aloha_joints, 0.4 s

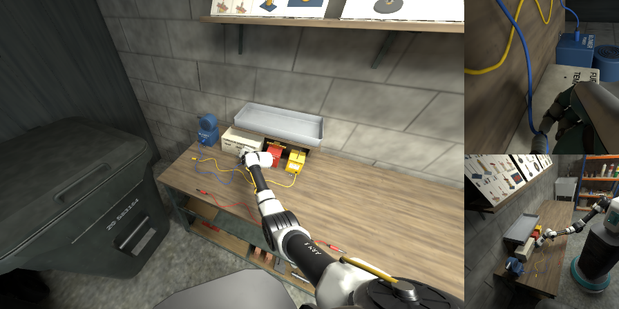R joints 37 6 60 18 -38 -78, 706 -300 46, 59 -47 -66, 63 78 0, 0, tips 20 38 106, 19 56 107, 7 44 64, -10 41 57, -21 41 52. Torso joints 330. Base. Camera 94 -23 676, 71 -20 -68, -27 -96 1
[0.644, 0.106, 1.056, 0.309, -0.656, -1.355, 0.00, 0.020, 0.038, 0.106, 0.019, 0.056, 0.107, 0.007, 0.044, 0.064, -0.010, 0.041, 0.057, -0.021, 0.041, 0.052, 0.330, 0.000, 0.000, 0.000]

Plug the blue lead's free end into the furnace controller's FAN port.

[0.632, 0.103, 1.074, 0.294, -0.652, -1.346, 0.00, 0.020, 0.050, 0.099, 0.021, 0.044, 0.101, 0.007, 0.045, 0.063, -0.011, 0.042, 0.056, -0.022, 0.042, 0.051, 0.330, 0.000, 0.000, 0.000]
